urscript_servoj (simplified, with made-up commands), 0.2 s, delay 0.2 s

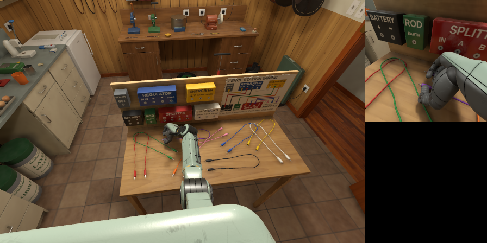R joints -85 34 49 38 -51 -13, -4 707 26, -51 -2 -86, -4 100 0, 12, tips 23 34 128, 23 78 130, 8 52 89, -13 48 79. Torso joints 755. Base. Head 83 48. Camera 39 79 874, 8 66 -74, 99 -12 0
servoj([-1.4787, 0.5929, 0.8510, 0.6670, -0.8957, -0.2332])
rq_move(228)
set_thumb([0.023, 0.034, 0.128])
set_index([0.023, 0.078, 0.130])
set_middle([0.008, 0.052, 0.089])
set_ring([-0.013, 0.048, 0.079])
set_torso([0.755])
set_base([0.000, 0.000, 0.0000])
set_head([1.4516, 0.8385])

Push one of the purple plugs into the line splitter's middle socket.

servoj([-1.4807, 0.6320, 0.7202, 0.7112, -0.8282, -0.3131])
rq_move(229)
set_base([0.000, 0.000, -0.0004])
